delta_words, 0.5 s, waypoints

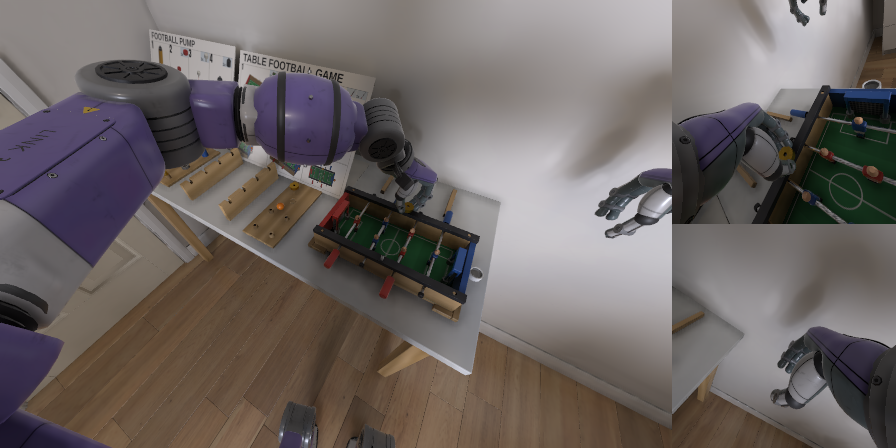R 488 308 250, 0 100 0, 50 0 87, 34, tips 15 22 124, 23 72 126, 6 72 126, -10 40 66. L 165 375 350, -1 100 0, -92 -1 -40, 18, tips 16 -30 124, 24 -63 125, 7 -63 126, -10 -42 56. Base. Head 14 52. Camera 1238, 0 78 62, 100 0 0

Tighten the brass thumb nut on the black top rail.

R right 0 tipaway 1 close 1t500501500i500500499m500500499r500500499 L up 1 ccw 2 open 6t501504501i500496500m500497500r500501500 B500500500 E498498
